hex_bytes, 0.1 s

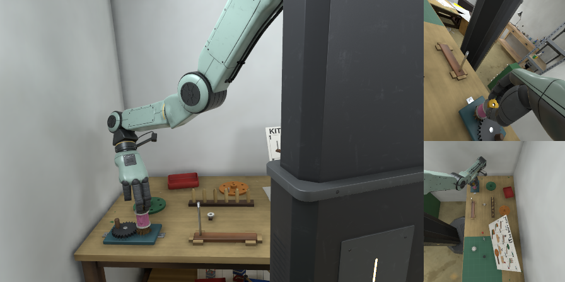R -236 449 849, -1 100 0, 36 0 -93, 19, tips 21 37 148, 31 74 150, 8 76 149, -13 51 67. Base. Camera 1321, -1 29 96, 100 5 0

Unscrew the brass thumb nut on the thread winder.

800800800800800800F5A800800800800800800800800800800800800800800800
